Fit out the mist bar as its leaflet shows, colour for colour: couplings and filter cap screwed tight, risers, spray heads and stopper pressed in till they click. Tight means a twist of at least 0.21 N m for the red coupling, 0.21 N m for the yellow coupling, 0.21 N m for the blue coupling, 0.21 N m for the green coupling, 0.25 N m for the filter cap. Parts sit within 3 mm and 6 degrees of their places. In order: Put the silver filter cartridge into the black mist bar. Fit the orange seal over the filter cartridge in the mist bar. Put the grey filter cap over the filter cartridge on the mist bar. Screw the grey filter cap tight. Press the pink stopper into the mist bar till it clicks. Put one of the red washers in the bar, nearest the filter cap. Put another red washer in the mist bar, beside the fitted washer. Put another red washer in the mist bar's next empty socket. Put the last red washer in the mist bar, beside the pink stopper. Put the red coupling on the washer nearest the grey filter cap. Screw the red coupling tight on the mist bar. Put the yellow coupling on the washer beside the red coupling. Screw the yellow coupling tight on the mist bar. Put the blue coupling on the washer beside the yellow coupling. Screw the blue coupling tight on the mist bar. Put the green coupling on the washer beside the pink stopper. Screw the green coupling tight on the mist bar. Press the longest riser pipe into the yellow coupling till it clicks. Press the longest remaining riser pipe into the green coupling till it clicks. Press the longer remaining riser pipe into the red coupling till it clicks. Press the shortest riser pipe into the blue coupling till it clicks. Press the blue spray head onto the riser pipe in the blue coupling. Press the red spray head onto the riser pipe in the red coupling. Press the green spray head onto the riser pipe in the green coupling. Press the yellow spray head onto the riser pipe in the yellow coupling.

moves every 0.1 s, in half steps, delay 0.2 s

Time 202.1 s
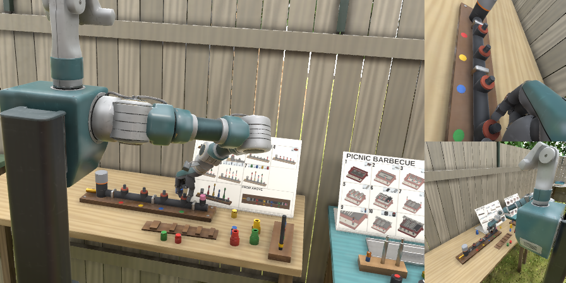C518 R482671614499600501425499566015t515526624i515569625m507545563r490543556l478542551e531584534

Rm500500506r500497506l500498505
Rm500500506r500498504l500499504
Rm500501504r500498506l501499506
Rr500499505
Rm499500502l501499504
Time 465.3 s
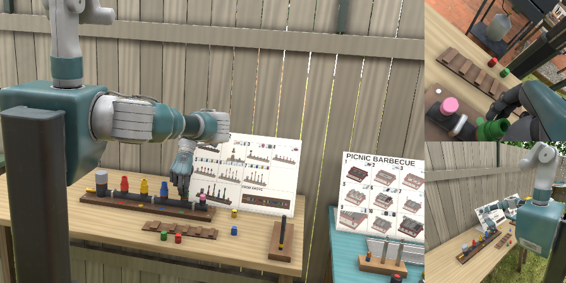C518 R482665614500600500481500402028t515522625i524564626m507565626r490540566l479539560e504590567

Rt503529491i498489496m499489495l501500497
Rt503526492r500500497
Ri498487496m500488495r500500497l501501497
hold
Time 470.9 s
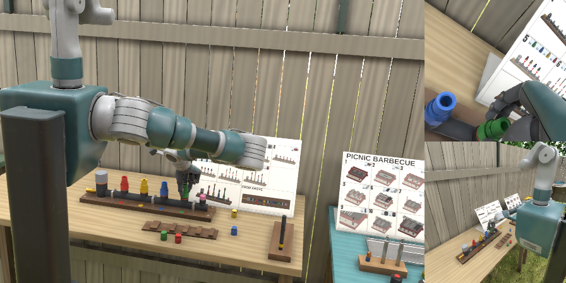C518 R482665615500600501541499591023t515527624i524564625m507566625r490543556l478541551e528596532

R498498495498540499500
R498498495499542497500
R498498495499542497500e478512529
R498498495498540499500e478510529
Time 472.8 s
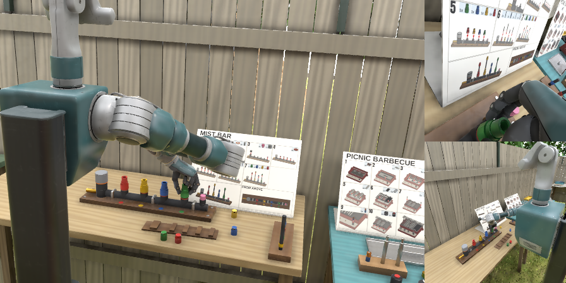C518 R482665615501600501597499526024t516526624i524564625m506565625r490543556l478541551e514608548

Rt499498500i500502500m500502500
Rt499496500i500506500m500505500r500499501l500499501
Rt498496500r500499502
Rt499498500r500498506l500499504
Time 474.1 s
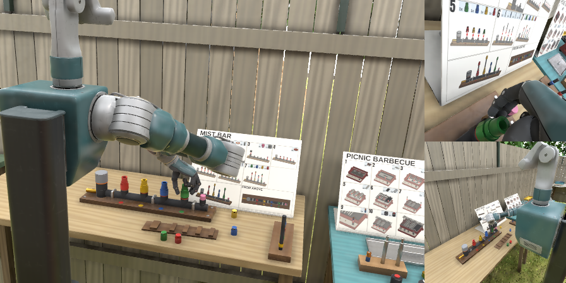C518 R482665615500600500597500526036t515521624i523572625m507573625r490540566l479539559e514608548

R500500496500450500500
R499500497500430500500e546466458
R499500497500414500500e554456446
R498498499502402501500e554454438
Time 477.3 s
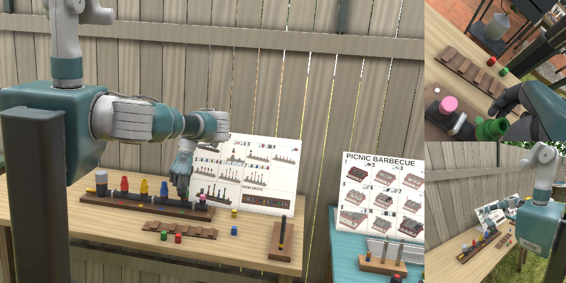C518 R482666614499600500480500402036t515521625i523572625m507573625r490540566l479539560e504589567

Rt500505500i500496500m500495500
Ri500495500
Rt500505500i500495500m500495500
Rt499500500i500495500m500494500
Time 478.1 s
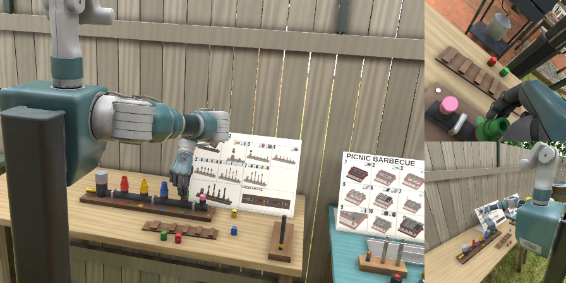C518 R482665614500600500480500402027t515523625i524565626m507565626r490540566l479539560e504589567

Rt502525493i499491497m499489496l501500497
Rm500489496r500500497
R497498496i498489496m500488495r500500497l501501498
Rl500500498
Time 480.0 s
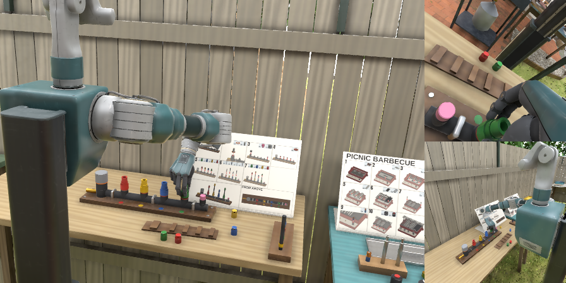C518 R482666614500600500463500407023t515526624i523563625m506565625r490543556l478542551e506590565

R496498496500542500500e517500484
R496498496500542500500
R496498496500542500500
R497498496499540502500
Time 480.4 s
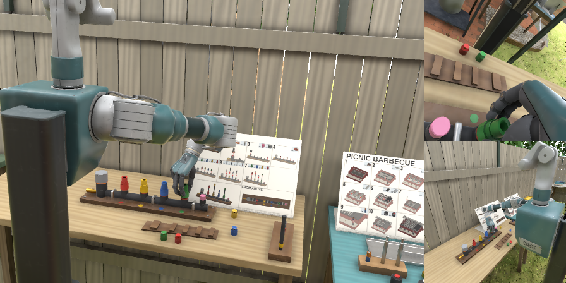C518 R482666614500600500438500421023t515526624i523563625m506564625r490543556l478542551e510591562

R497498496499540502500
R497498496500542500500
R496498496500542500500
R496498496500542500500e525496472
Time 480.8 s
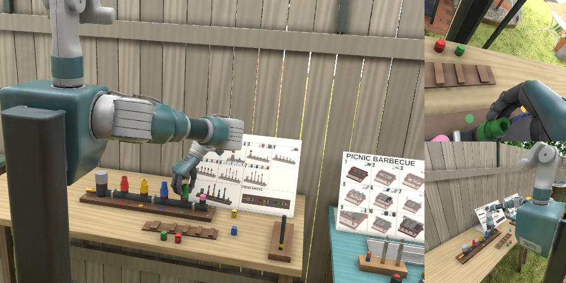C518 R482666614500600500418500442023t514526624i523563625m506565625r490543556l478542551e514592557

R496498496500540500500
R497498496500540500500
R497498496500542500500
R496498498502542501500
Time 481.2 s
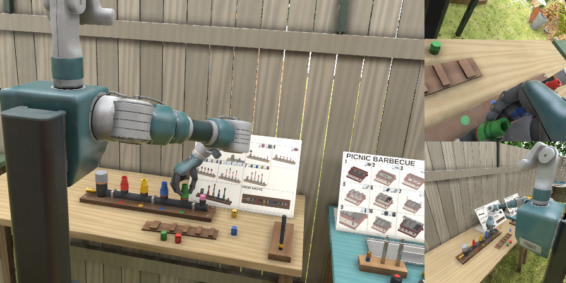C518 R482666614500600500405500468023t514526624i523563625m506565625r490543556l478542551e520591551

R495498497502542501500
R496498496500542500500
R497498496500540500500
R497498496500540500500e516488472
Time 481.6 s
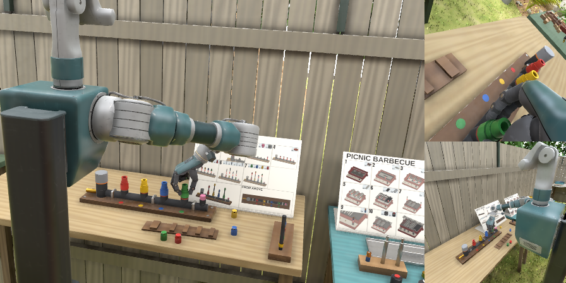C518 R482666614500600500400500497023t514526624i523563625m506565625r490543556l478542551e524591544

R497498496500542500500
R497498496500542500500
R497498496500540500500
R497498496500540500500
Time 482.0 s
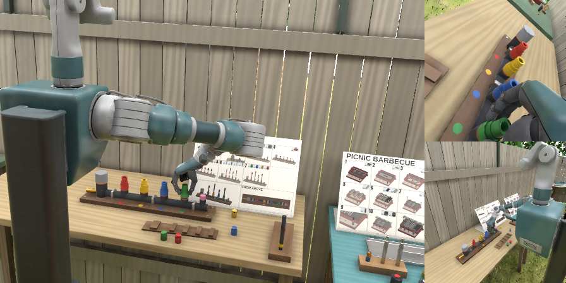C518 R482666614500600500403500526023t513526624i523563625m506565625r490543556l478542551e528589538

R496498498501542498500
R497496496501542498500
R497496496500542500500t505526491i499490497m500486494
R497498496500540500500e508480488
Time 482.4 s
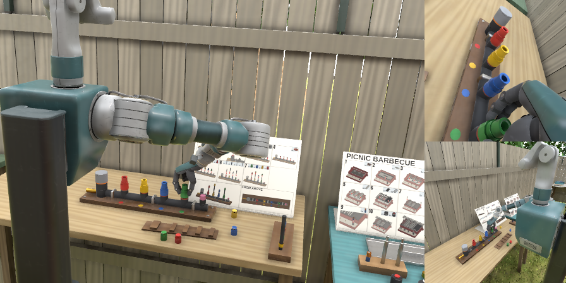C518 R482666614500600500415500553023t513526624i523563625m506565626r490543556l478542551e530587533

R497498496500540500500
R496498498500542500500
R496496498501542498500
R496498496501540498500
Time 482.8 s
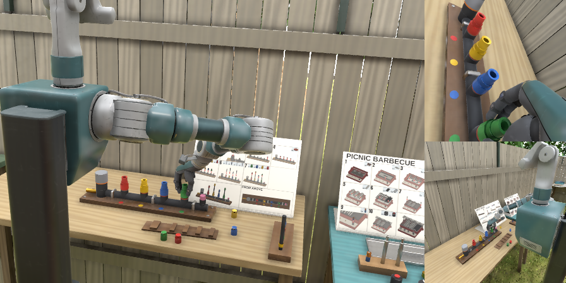C518 R482666614500600500434500575023t514527624i524564625m506566626r490543556l478542551e532584531

R496498496500540500500
R497498496500542500500t505525492i498488497
R496498498500542500500
R496496498501542498500
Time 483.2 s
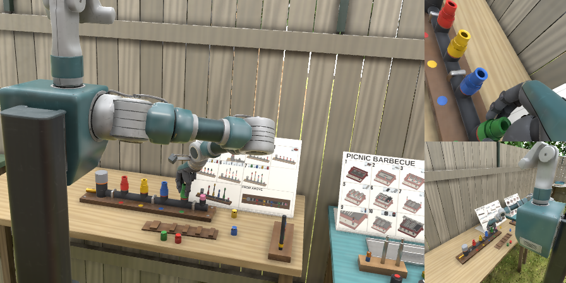C518 R482666615500600500458500591023t514527624i524564625m506566626r490543556l478542551e533584529

R495498497501542498500
R495498497500542500500
R495498497500540500500e495514511
R495498497498540499500
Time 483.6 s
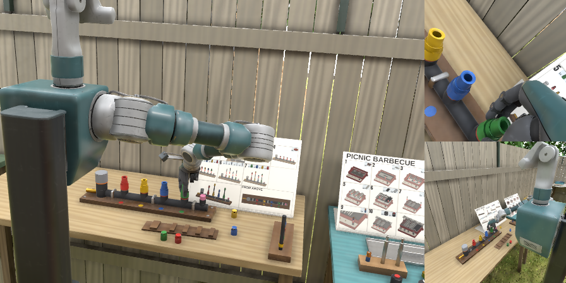C518 R482666615500600500486500599022t516527624i524564626m506566626r490543556l478542551e532589528

R495498497498542499500
R496498498500542500500
R497498496501540498500
R497498496500540500500
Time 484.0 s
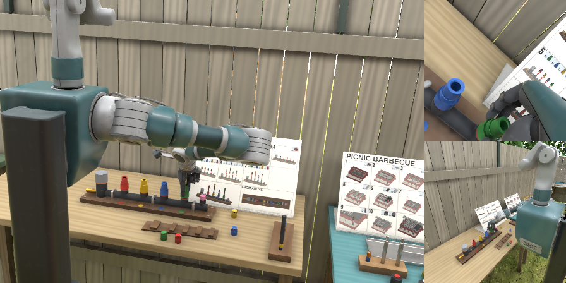C518 R482666615500600500515500599022t516527624i524564626m506566626r490543556l478542551e530592530

R496498498498542499500t502524492i497487495
R496498498498542499500
R495498497498542499500e481512529
R496498498500540500500e481512529
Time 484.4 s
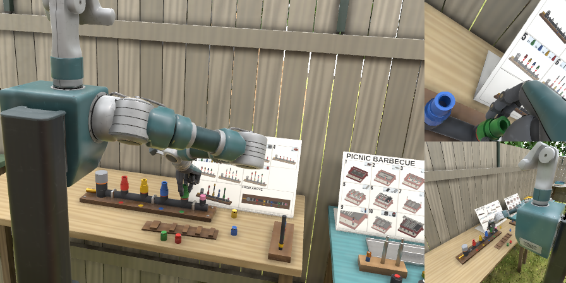C518 R482666615499600500543500590022t517527624i524564626m506566626r490543556l478542551e528596534

R496498498501540498500e481514529
R497496496501542498500
R497498496498542499500
R497498496498542499500
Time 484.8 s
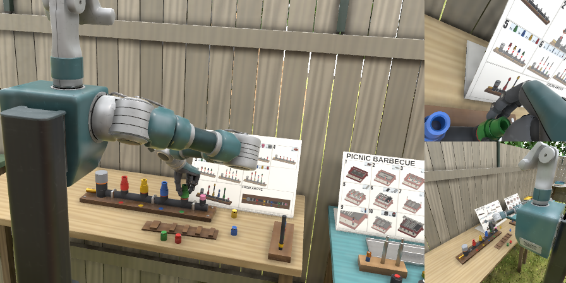C518 R482666615500600501567500574023t516527624i523565625m506566625r490543556l478542551e524599539

R497496496498540499500
R497498496500540500500t500524492
R497498496500538500500
R497496496500534500500e480508521
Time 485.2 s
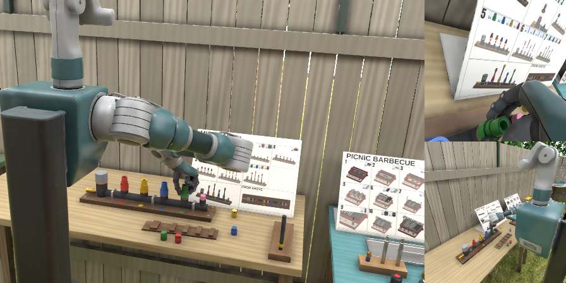C518 R482666615500600500586500552023t517527624i523565625m506566625r490543556l478542551e519603544

R497496496498526499500
R497496496498520499500
hold
R496496496500504500500
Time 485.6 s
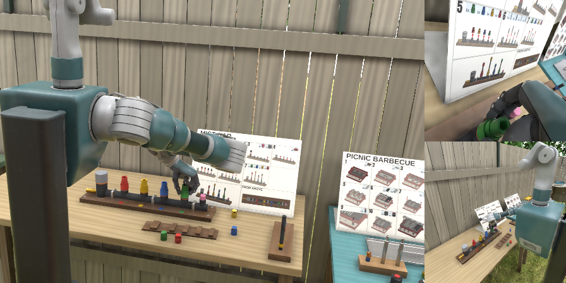C518 R482666615500600500595500530023t516527624i523565625m506566625r490543556l478542551e515605548

hold
hold
Rt500515496i499492498m500491497
Rt500503500i500499500m500498500
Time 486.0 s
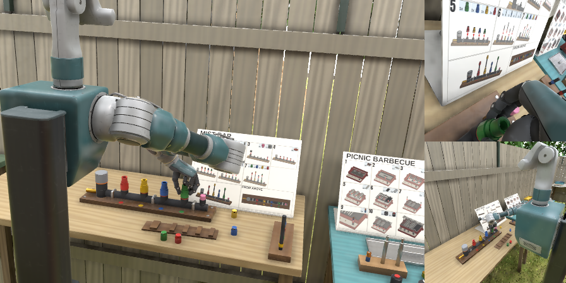C518 R482666615500600500597500526023t516527624i523565625m506566626r490543556l478542551e514606549

Rt500499500i500501500m500501500
Rt500499500i500501500m500501500
Rt500498499i499501499m500501499
Rt500497499i499502499m500502499
Rt499495500i499505500m500505499r500498502l500499502
Ri500505500r500497504l500499503
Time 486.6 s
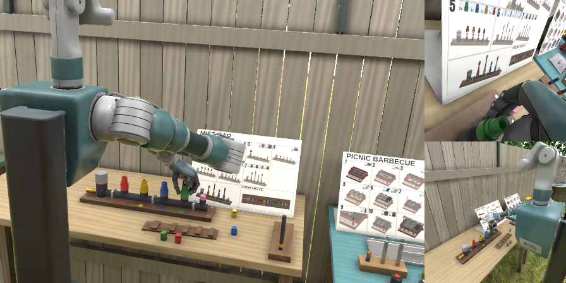C518 R482665615500600500597500526028t516525624i524568626m506569626r490543556l478542551e514606549

Rm500502500r500498506l501498506
Rt499500500i501501500l501498505
Rr500500503l500500502
Rr500500502l500500502
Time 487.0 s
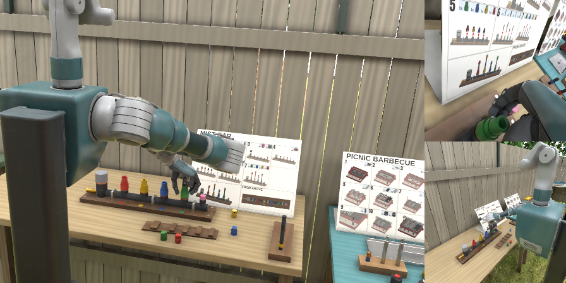C518 R482665614500600500597500526037t516521624i523573625m506573625r490540560l478540554e514606549

Ri500499500r500500502l500500502
Rr500500502l500500502
Rr500500502l500500502
R498500499r500500502
hold
R499500497501490498500
R500502496501474498500
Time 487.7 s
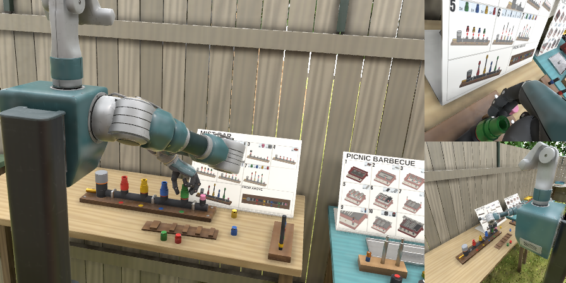C518 R482665615500600500597500526036t515521624i524572625m506572625r490540565l478539559e514606549

R500500496500454500500
R499498497500434500500
R499498497500418500500e548460448
R498500499500404500500e552454441
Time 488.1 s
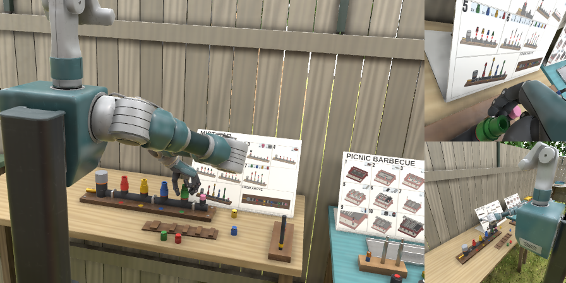C518 R482666614500600500591500542036t515521624i524572625m506572625r490541566l478539559e517604546

R498498499500398500500e550452436
R497498496499396502500e542456438
R497498496501400503500e532456449
R496500498501404503500e524452470
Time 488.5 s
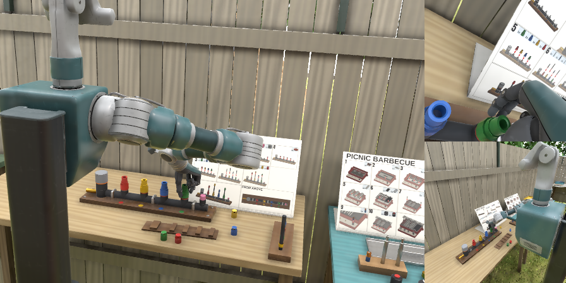C518 R482666614501600499547500588036t515521624i524572625m506572625r490541566l478539559e527596535

R498498499502416501500e516450490
R499496502502432501500
R497496501501442503500
R498496499499446502500
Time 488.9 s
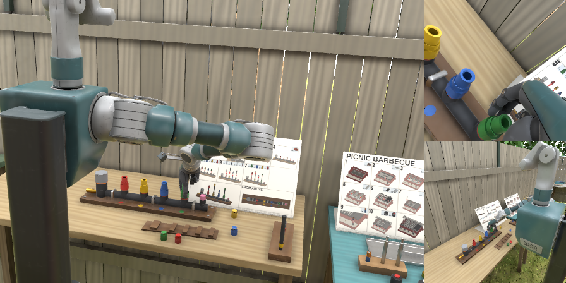C518 R482666614501600499481501598036t515521624i524572625m506572625r490541566l478539559e532586529

R498498499500446500500
R498498499500446500500
R496500498500446500500
R496498498500446500500e490516515
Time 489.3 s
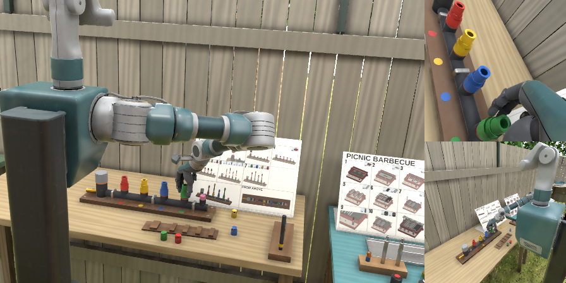C518 R482666614501600499444501583036t515521624i524572625m506572625r490541566l478539559e532580531

R496500498500434500500e486524524
R496498498502418501500e478528540
R495500497500404500500e468530555
R496496500500398500500e456524570
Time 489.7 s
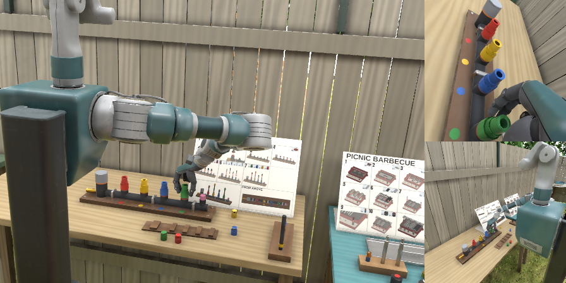C518 R483666614501600500416501554036t515521624i524572625m506572625r490541566l478539559e530583535

R496498498500396500500e447518579
R497500496500396500500e441512582
R497500496498396499500e436506582
R498500499499394497500e432504578
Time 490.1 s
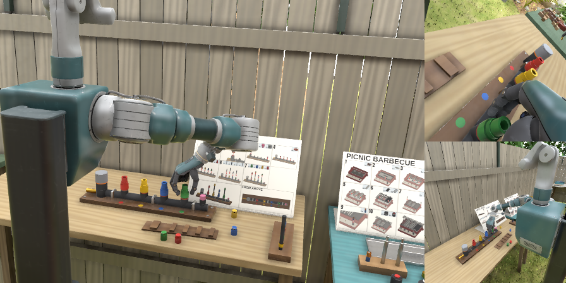C518 R482666614500600501401500487036t515521624i524572625m506572625r490541566l478539559e523588548

R498498499499394497500e434498570
R498498499499396497500e437494558
R499498497500410496500e452494543
R501496498500434496500e466492528
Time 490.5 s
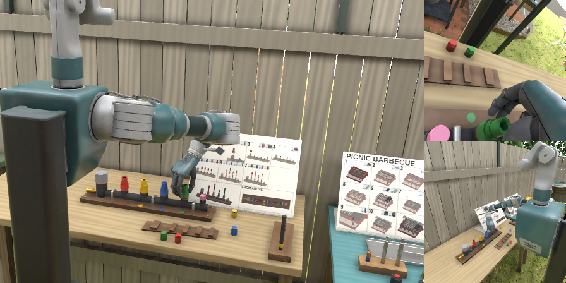C518 R482666614499600501436500423036t515521624i524572625m506572625r490541566l478539559e510588562

R501498498499460497500
R501500498
R498500499501496498500
hold
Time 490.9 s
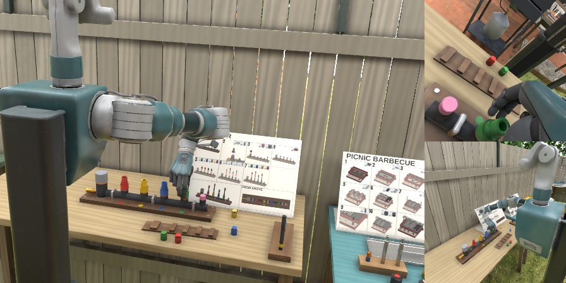C518 R482666614499600500481500402036t515521624i524572625m506572625r490541566l478539559e503587568

Rm500499500
Rt500504500i500495500m500495500
hold
Rt500504500i500495500m500495500
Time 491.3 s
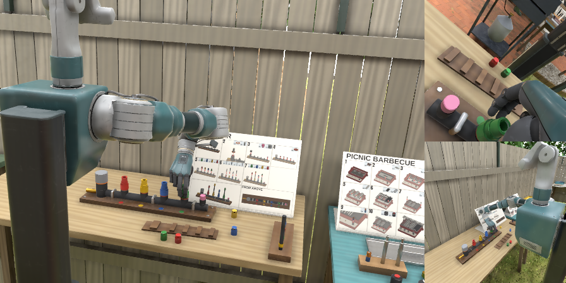C518 R482666614500600500483500402035t515521624i524572625m506572625r490541566l478539559e503587569

Rt500499500i500495500m500495500
Ri500495500m500495500
Ri500495500m500500499
Rt500506499i500498499m500497498
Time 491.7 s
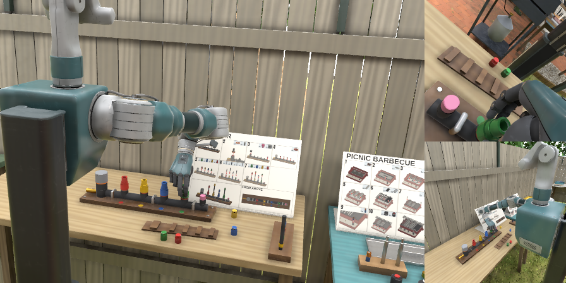C518 R482666614500600500482500402027t515524624i524566625m506567626r490541566l478539559e503587569

Rt501516497i499494498m500493497r500500498l501500498
Rt502523494i498490496m499489496r500500497
Rt501517496i499492497m499491497l501500497
Rt501517495i499490497m499490496r500500497
R497498496500504500500t501518495r500500497l500500498
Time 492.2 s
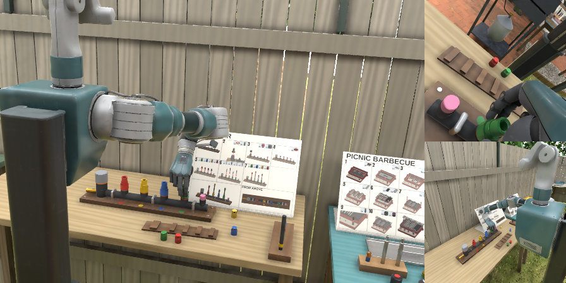C518 R482666614500600500482500402024t515526624i524564625m506566625r490541564l479539558e503587569

R497498496500508500500m500490497l500500498
R499498497500516500500t502519495r500500497l500500498
R497498496500524500500l500501498
R497498496500530500500t503520494i498490497m500489496r500501497l500501498
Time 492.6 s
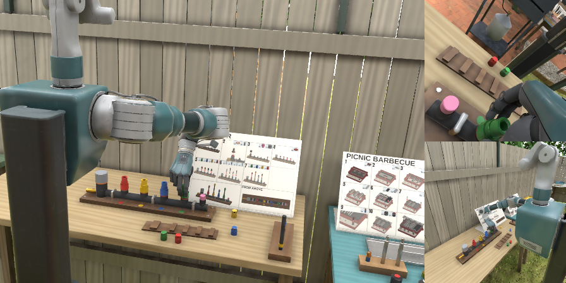C518 R482666614500600500480500402023t515526624i524564625m506565625r490540561l479539555e503587568

R497498496500536500500t503521494l500501498
R497498496500538500500t503523493m500489495r500501498l500501498
R497498496500540500500i498490497m500488495r500501498e515500488
R497498496500540500500t504525492i498489496l500501499
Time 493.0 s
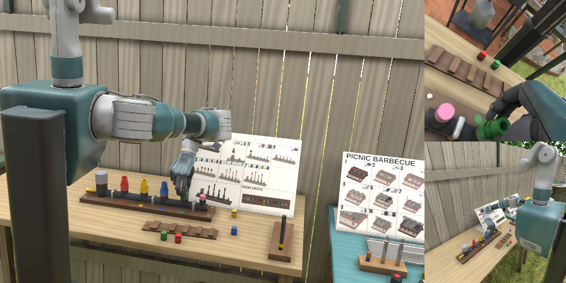C518 R482666614500600500460500408023t514526624i524563625m506565625r490541558l479540553e506588566

R497498496500540500500r499501499l500501499
R497498496500540500500r499501499
R497498496500540500500t505525492m499487495
R497498496500540500500
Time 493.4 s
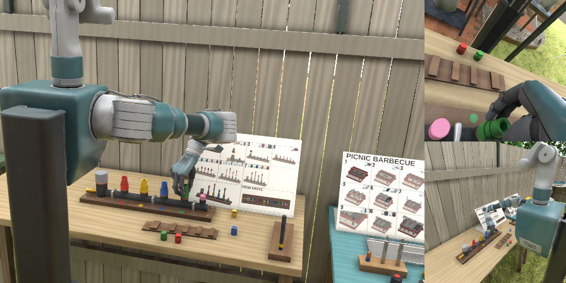C518 R482666614500600500436500423023t514526624i524563625m507565625r490542556l478542551e510588562

R497498496500538500500
R497498496500538500500e522498478
R497498496500540500500e523496476
R497498496500540500500
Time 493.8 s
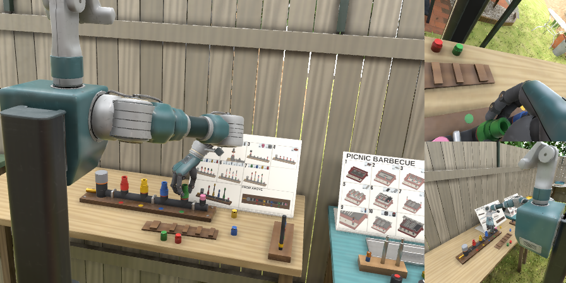C518 R482666614500600500417500444023t514526624i524563625m506564625r490543556l478542551e515589557

R497498496500540500500
R497498496501540498500
R497498496503540499500
R497498496502538501500
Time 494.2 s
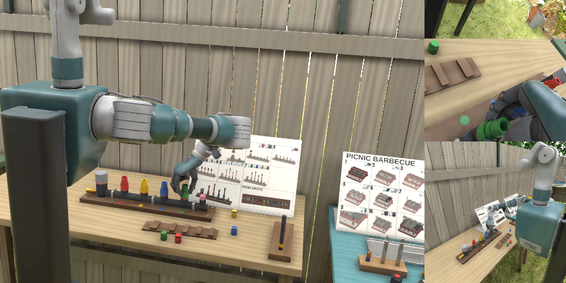C518 R482666614500600499405500470023t514526624i524563625m506565625r490543556l478542551e520589552

R497498496500538500500
R497498496500540500500t506525492i497489497e517492475
R497498496500540500500e518490473
R497498496500540500500e517492475
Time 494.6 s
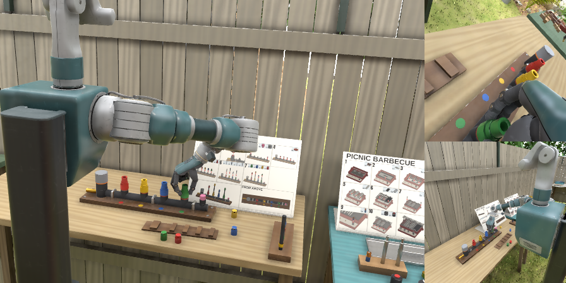C518 R482666614500600500400500497023t514526624i524563625m506565625r490543556l478542551e524588545

R497498496500540500500e515492474
R497498496500540500500
R496498496501538498500
R496498496501538498500
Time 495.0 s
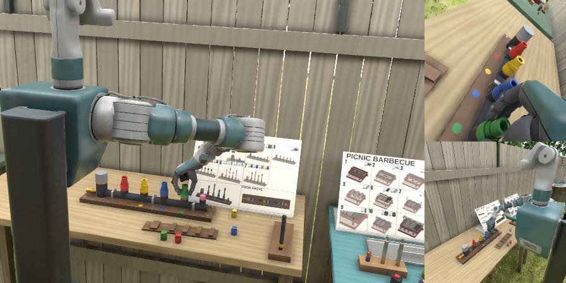C518 R482666615500600500403500526023t515526624i524564625m506565625r490543556l478542551e528586540

R496498496500540500500
R497498496500540500500
R496498496501540498500
R496498496501538498500e505478494
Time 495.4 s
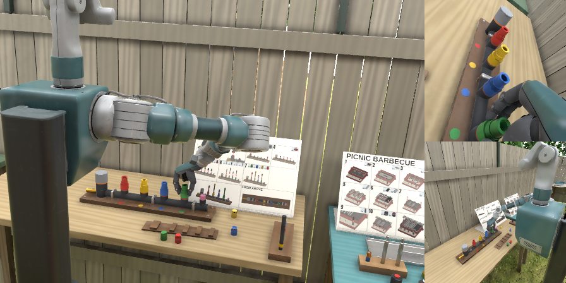C518 R482666615500600500415500552023t515526624i524564625m506565625r490543556l478542551e530584535

R496498496500538500500e505472498
R495498497500540500500e503478499
R496498496501540498500e504486497
R496500496501540498500e502498496
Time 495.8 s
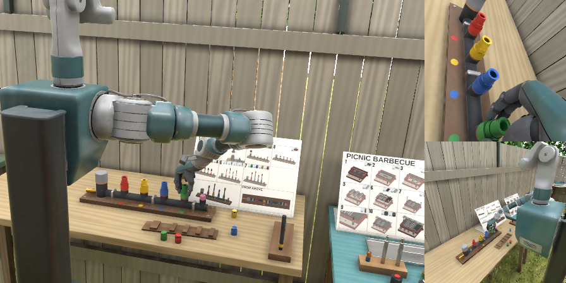C518 R482666615500600500432500574023t515526624i524564625m506565625r490543556l478542551e532579533

R496498496498540499500
R495498497498540499500
R495500497501538498500
R496498496501540498500
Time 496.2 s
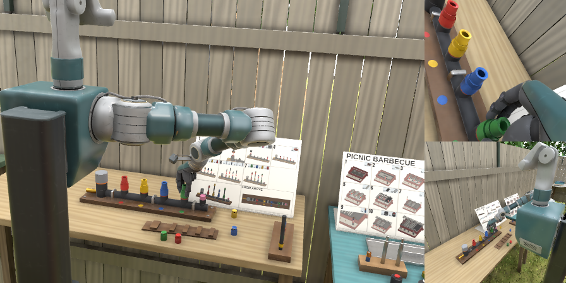C518 R482666615500600500456500590023t515527624i524564626m506565625r490543556l478542551e532579532

R495498497500540500500
R495500497500540500500
R495498497501538498500
R495498497501538498500t503524492m500486494
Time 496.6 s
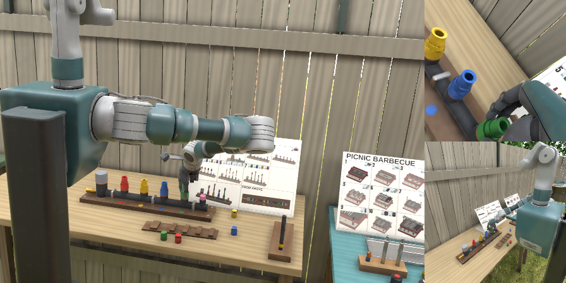C518 R482666615500600500483500599023t516527624i524564626m506565625r490543556l478542551e532584530

R495498497501540498500
R495498497498540499500
R495498497498540499500e488510523
R495498497500540500500
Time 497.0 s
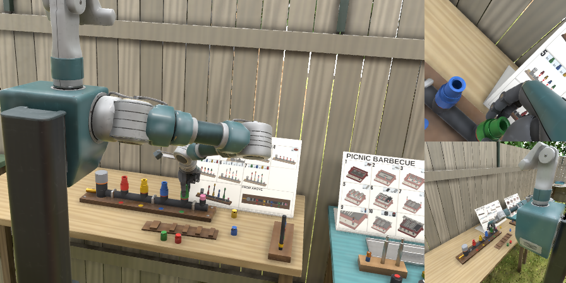C518 R482666615500600501511499599023t515527624i524564626m506565625r490543556l478542551e531588531

R495498497501540498500
R495498497499538497500
R494498499498538499500
R496498498500540500500
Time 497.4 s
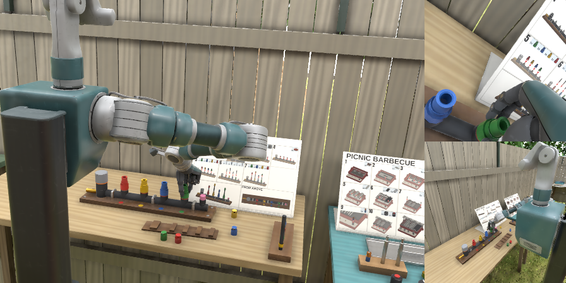C518 R482666615500600501539500592022t515527624i524564626m506565625r490543556l478542551e529591535

R496498498500540500500
R496498498498540499500
R496498498498540499500e478510529
R496498500501540498500t502524492e478510529
